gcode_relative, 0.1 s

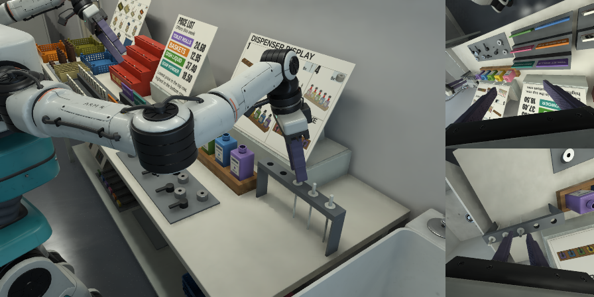R 458 -587 979, 19 -17 -97, 70 72 1, 37. L 540 174 1090, 21 -60 -77, 41 77 -48, 128. Base. Camera -177 -895 1445, 66 55 -51, 64 -77 0

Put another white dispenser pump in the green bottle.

T1 G91 G1 X0.3 Y-0.1 Z-2.2 A-0.1 B0.2 C0.0 S31.1
